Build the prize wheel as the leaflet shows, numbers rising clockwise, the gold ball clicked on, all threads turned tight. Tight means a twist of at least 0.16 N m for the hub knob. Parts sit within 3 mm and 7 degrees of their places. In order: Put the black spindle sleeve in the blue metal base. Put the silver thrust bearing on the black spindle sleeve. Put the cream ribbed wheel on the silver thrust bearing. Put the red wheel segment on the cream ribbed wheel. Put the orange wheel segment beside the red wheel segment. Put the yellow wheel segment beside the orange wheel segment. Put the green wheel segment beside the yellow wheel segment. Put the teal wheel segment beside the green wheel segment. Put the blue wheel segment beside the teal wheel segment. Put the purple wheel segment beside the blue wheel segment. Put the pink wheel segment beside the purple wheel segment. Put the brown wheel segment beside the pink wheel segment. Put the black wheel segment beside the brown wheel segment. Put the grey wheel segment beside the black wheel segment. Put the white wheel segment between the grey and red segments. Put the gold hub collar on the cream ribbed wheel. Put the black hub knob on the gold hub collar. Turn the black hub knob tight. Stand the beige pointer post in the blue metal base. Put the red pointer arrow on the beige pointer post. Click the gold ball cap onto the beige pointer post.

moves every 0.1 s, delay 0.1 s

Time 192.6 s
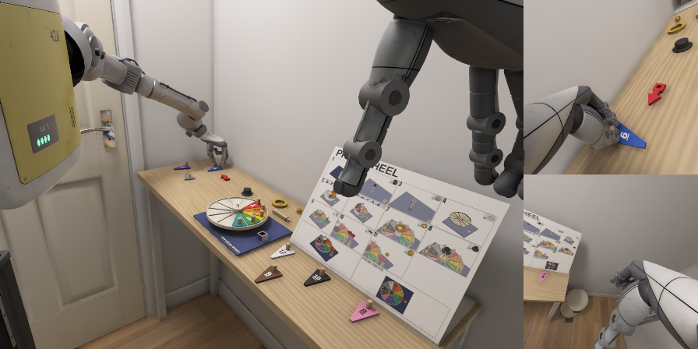C521 R532517308500600500598500517104t509490633i525612635m507613635r489613631e472499231 L456620584508600501401508486005t516462635i526441636m507442636r489457571e385525522

Lt501489496i499504498m499504497r500500497
L499495499t501489496
L500489499t501490497i499505498r500500497
L500479498500503499500t500491497i498507498r500500497
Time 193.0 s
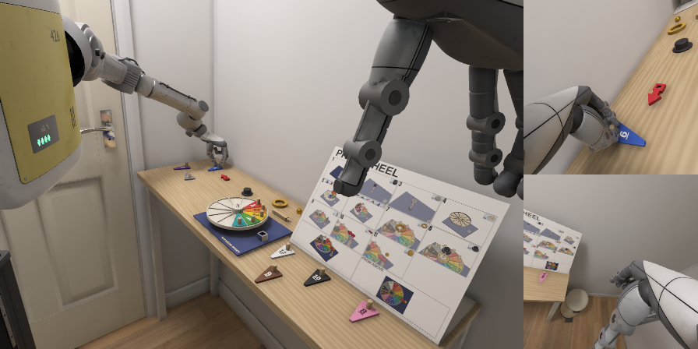C521 R532517308500600500598500517104t509490633i525612635m507613635r489613631e472499231 L456619584508600501401508486002t517459633i526440635m506443634r489457569e385525522

L500469495500507499500t500493498i498506498r500500497
L501456485501515499500t500495498m500502499r500500497e492468504
L504451472501522499500t500493498r500499497e488465502
L508461457501528499500t500491497i499507497r500499497e486476499
